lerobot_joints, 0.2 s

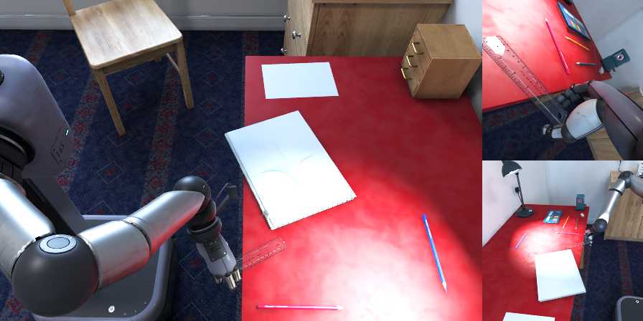R joints 115 42 42 119 64 81 -40, 456 -199 743, 0 0 -100, 50 -87 0, 43, tips 13 11 105, 20 67 105, 5 67 105, -8 34 55. Torso joints 641. Camera 497 -484 1523, -1 59 -81, 100 2 -1
{"j1.pos": 115.2, "j2.pos": 41.7, "j3.pos": 41.6, "j4.pos": 118.5, "j5.pos": 64.4, "j6.pos": 80.5, "j7.pos": -40.5, "grip.pos": 54, "thumb_x.pos": 12.8, "thumb_y.pos": 11.3, "thumb_z.pos": 104.6, "index_x.pos": 19.7, "index_y.pos": 67.1, "index_z.pos": 105.1, "middle_x.pos": 5.5, "middle_y.pos": 67.0, "middle_z.pos": 105.2, "ring_x.pos": -8.2, "ring_y.pos": 33.7, "ring_z.pos": 55.3, "t1.pos": 640.9}

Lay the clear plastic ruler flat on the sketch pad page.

{"j1.pos": 114.7, "j2.pos": 40.6, "j3.pos": 42.2, "j4.pos": 117.0, "j5.pos": 65.4, "j6.pos": 80.5, "j7.pos": -40.6, "grip.pos": 53, "thumb_x.pos": 12.9, "thumb_y.pos": 11.3, "thumb_z.pos": 104.6, "index_x.pos": 19.5, "index_y.pos": 67.6, "index_z.pos": 105.2, "middle_x.pos": 5.4, "middle_y.pos": 66.8, "middle_z.pos": 104.9, "ring_x.pos": -8.2, "ring_y.pos": 33.7, "ring_z.pos": 55.4, "t1.pos": 640.9}
